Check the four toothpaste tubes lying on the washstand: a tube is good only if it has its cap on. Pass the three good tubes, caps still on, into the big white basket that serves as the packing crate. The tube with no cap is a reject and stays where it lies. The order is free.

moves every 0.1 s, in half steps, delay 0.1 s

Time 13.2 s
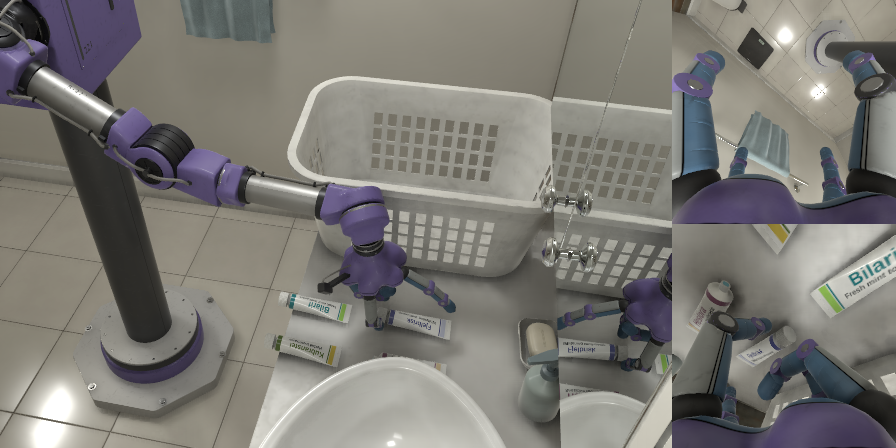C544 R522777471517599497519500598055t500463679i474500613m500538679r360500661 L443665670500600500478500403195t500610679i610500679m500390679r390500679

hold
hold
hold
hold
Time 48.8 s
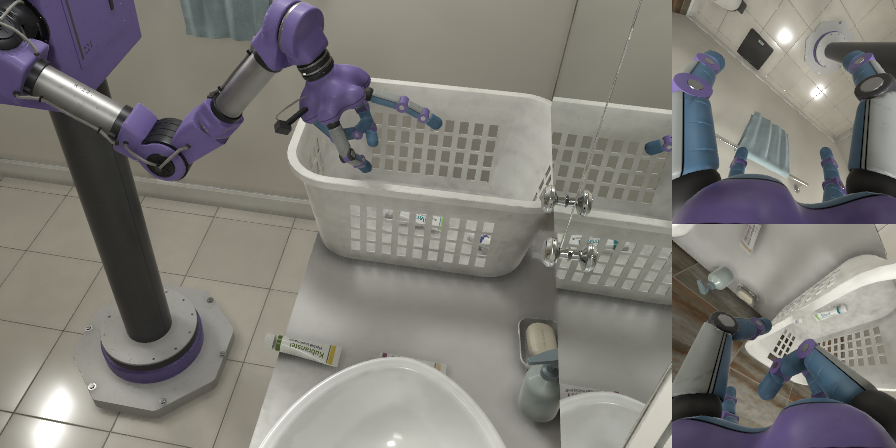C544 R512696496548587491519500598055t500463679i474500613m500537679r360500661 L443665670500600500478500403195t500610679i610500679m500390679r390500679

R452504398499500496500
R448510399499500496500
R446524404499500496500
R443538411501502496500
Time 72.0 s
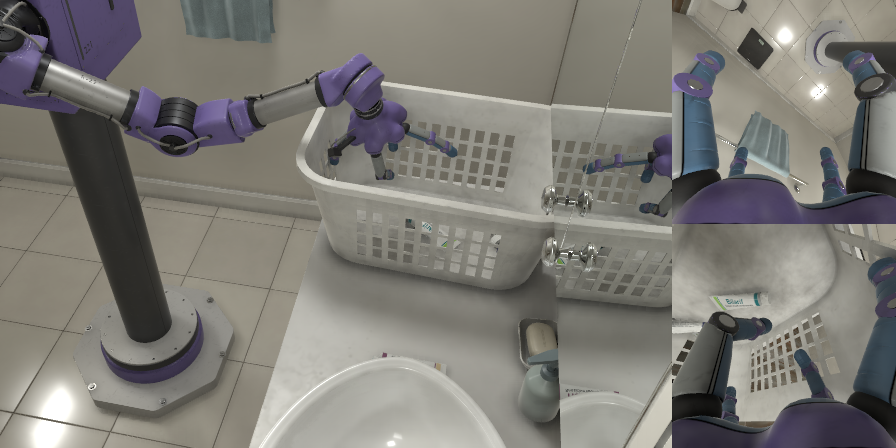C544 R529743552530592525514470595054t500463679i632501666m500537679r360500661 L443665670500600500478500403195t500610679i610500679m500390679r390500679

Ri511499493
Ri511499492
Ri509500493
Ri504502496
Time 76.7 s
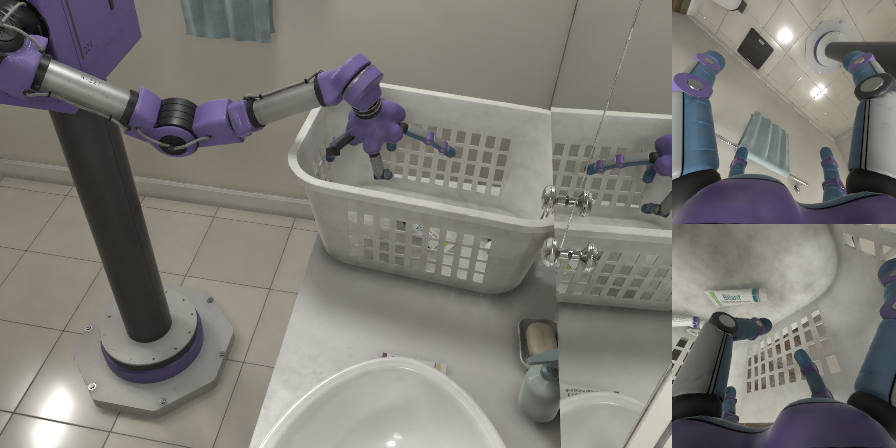C544 R528743552529592525514470594054t500463679i637505663m500537679r360500661 L443665670500600500478500403195t500610679i610500679m500390679r390500679

Ri504491497
Ri505492496
Ri504495497
Ri503501498
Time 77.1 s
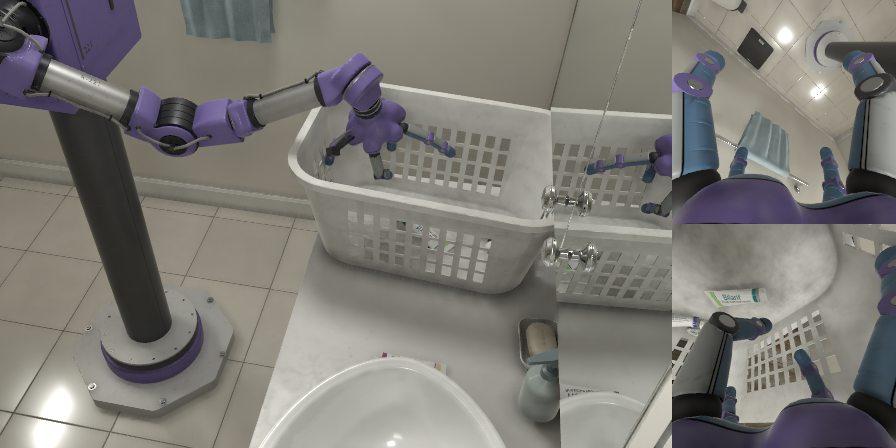C544 R528743552529592525514470594054t500463679i638494662m500537679r360500661 L443665670500600500478500403195t500610679i610500679m500390679r390500679

Ri502508498
Ri502509499
Ri501509499
Ri501508498
Ri501505498
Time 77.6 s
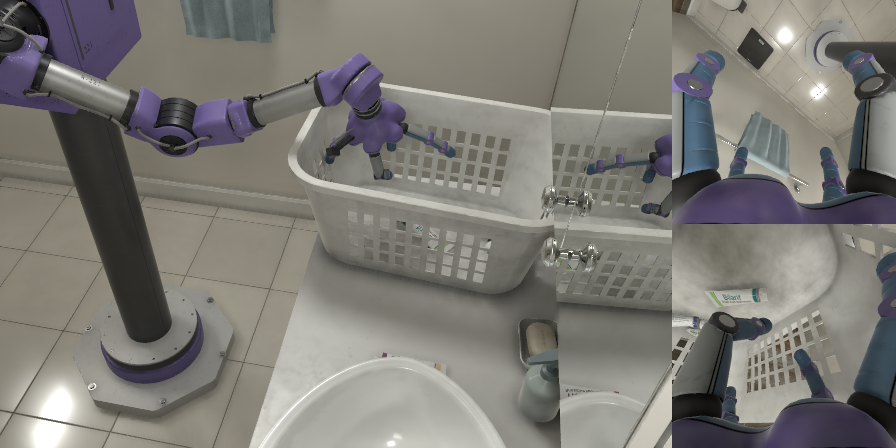C544 R528743552529593525514470595054t500463679i637502663m500537679r360500661 L443665670500600500478500403195t500610679i610500679m500390679r390500679

Ri502499499
Ri504492498
Ri505491497
Ri507491495
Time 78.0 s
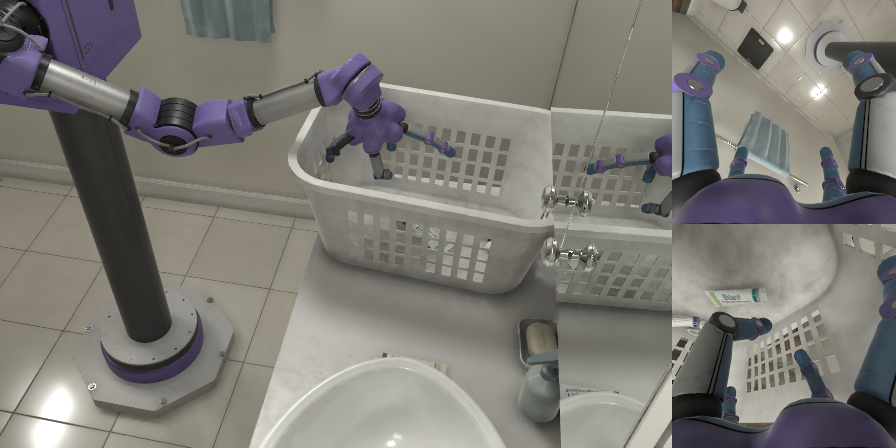C544 R528743552529592525514470594054t500463679i637502663m500537679r360500661 L443665670500600500478500403195t500610679i610500679m500390679r390500679

Ri506492495
Ri506496496
Ri505501497
Ri504508497
Ri502509498
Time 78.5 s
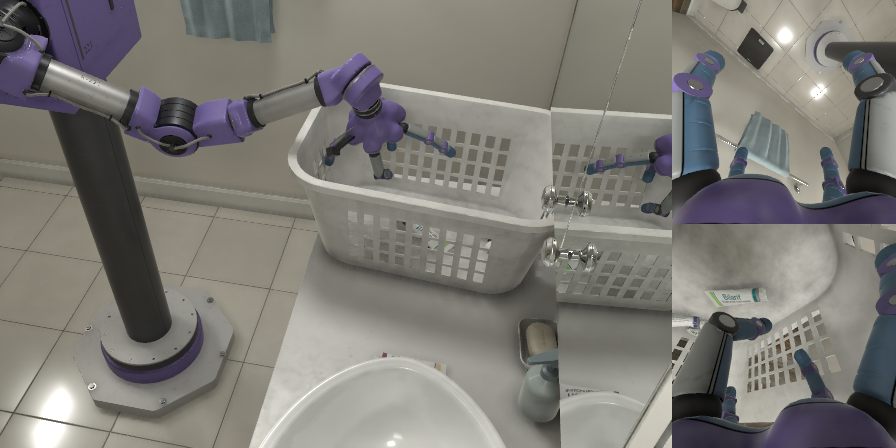C544 R528743552529592525514470594054t500463679i638494662m500537679r360500661 L443665670500600500478500403195t500610679i610500679m500390679r390500679

Ri500509499
Ri499508499
Ri499505500
Ri500499500
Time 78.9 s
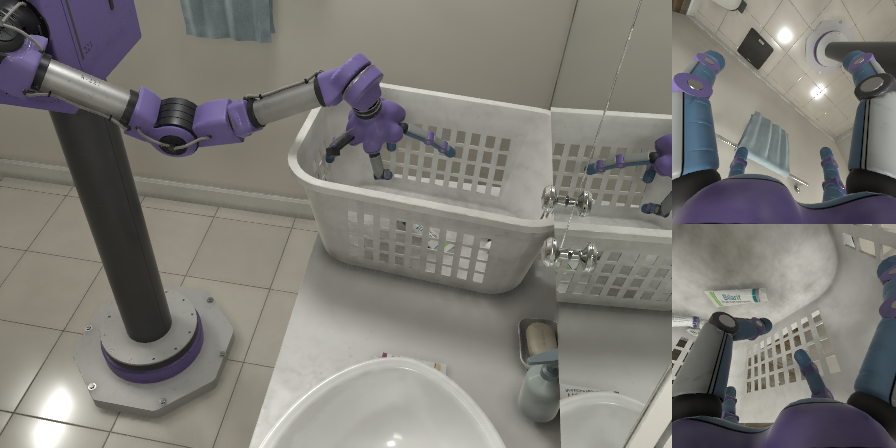C544 R528743552529592525514470595054t500463679i637505663m500537679r360500661 L443665670500600500478500403195t500610679i610500679m500390679r390500679

Ri502494499
Ri503494498
Ri503496498
Ri505496497
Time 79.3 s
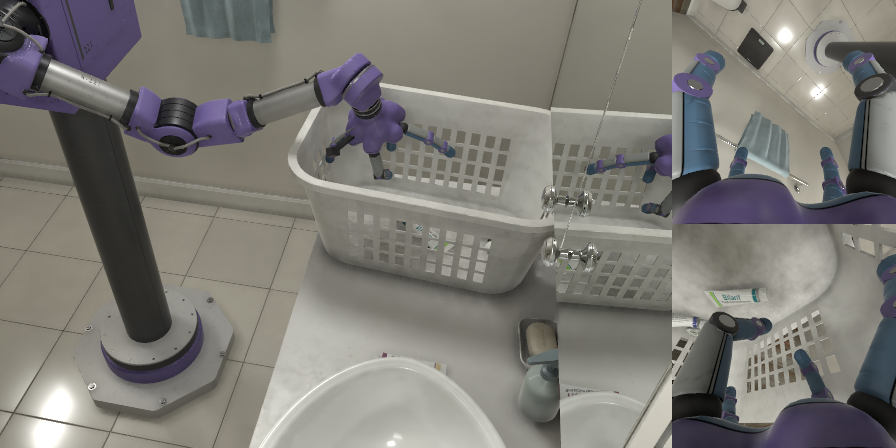C544 R528743552529592525514470594054t500463679i637502662m500537679r360500661 L443665670500600500478500403195t500610679i610500679m500390679r390500679

R503496497i505495497
R514480490i506496496
R524462482499500498500i505499497
R526444475i500502500
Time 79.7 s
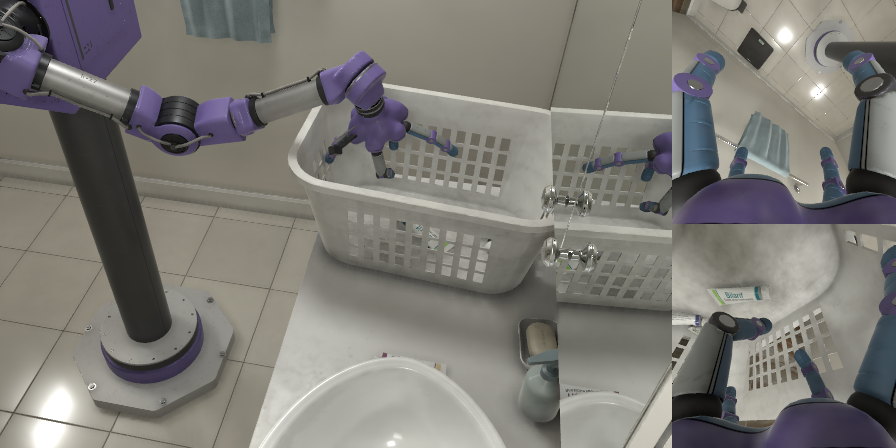C544 R530740551529592525514470594054t500463679i642496659m500537679r360500661 L443665670500600500478500403195t500610679i610500679m500390679r390500679

R518434469494502495500i497503502
R507418460489504493500i498503501
R496406453486504490500i499502501
R487402445484504490500
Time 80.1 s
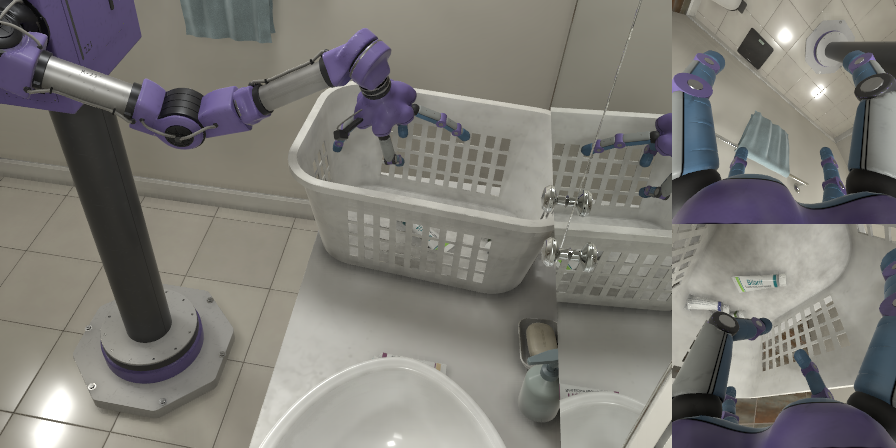C544 R533725543533592519515475596054t500463679i641500660m500537679r360500661 L443665670500600500478500403195t500610679i610500679m500390679r390500679

R482406443483504491500i499500500
R479410439479506492500
R474414437479508492500
R472416435479510492500
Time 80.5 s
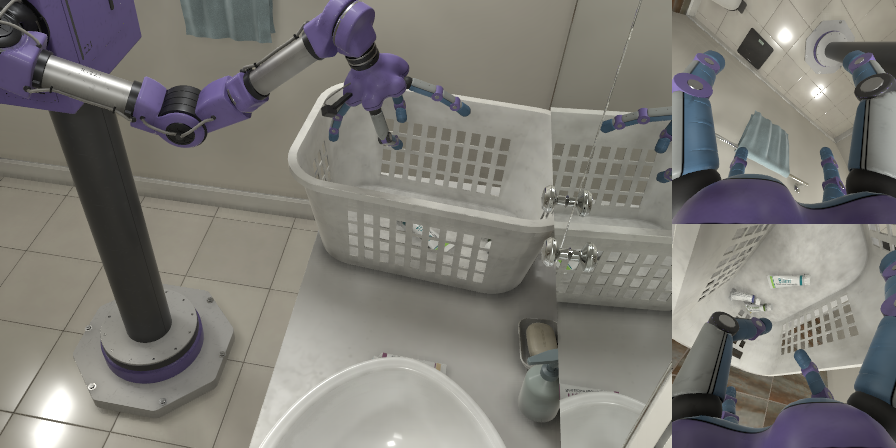C544 R529705530541591506517486598054t500463679i639500661m500537679r360500661 L443665670500600500478500403195t500610679i610500679m500390679r390500679

R473422439479508492500
R477438453482506495500
R483458465487506498500
R492480481
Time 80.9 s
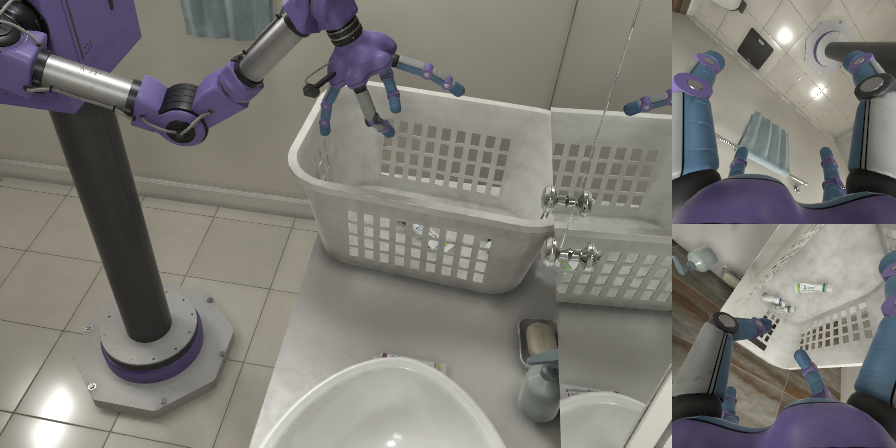C544 R524690518546589492521498598054t500463679i639500661m500537679r360500661 L443665670500600500478500403195t500610679i610500679m500390679r390500679

R498494494
hold
hold
R500500500
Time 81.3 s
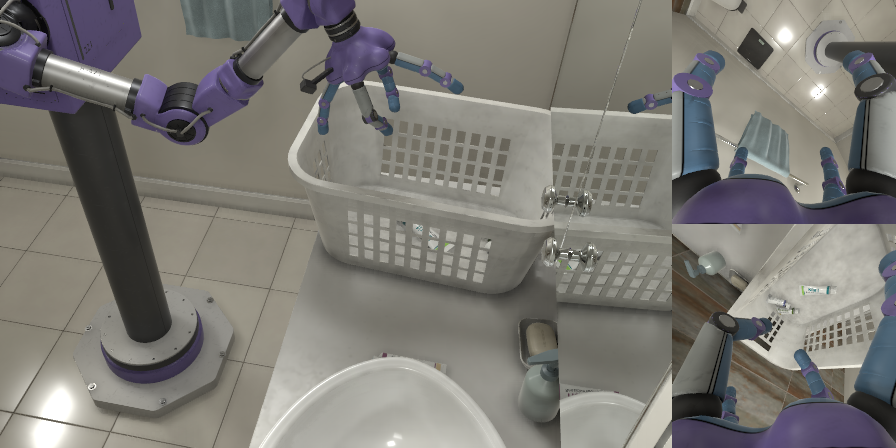C544 R524688517546588489523500597054t500463679i639500661m500537679r360500661 L443665670500600500478500403195t500610679i610500679m500390679r390500679

hold
hold
hold
hold
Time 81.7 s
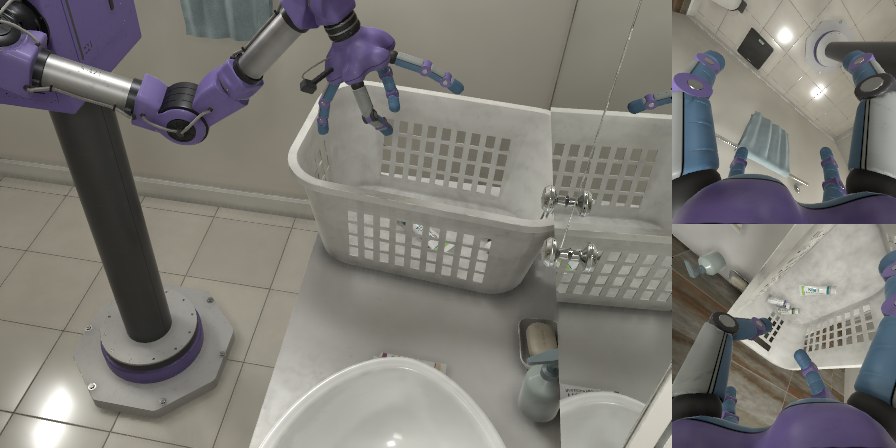C544 R524688517545588489523500597054t500463679i639500661m500537679r360500661 L443665670500600500478500403195t500610679i610500679m500390679r390500679

hold
hold
hold
hold
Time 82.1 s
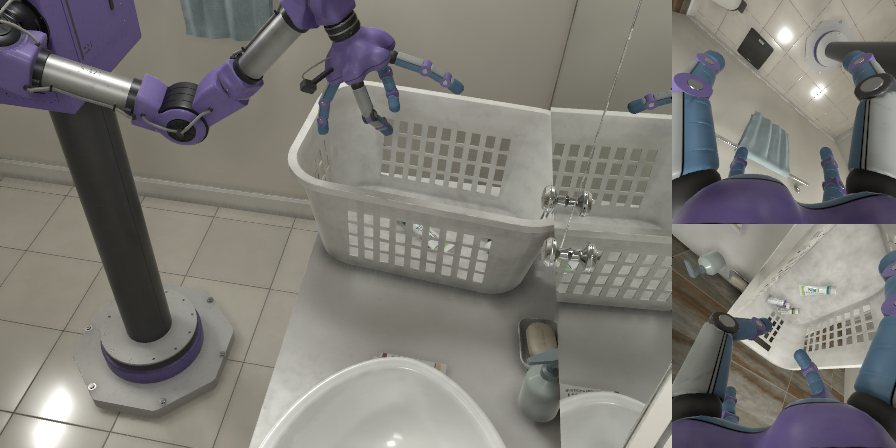C544 R524688517545588489523500597054t500463679i639500661m500537679r360500661 L443665670500600500478500403195t500610679i610500679m500390679r390500679

done
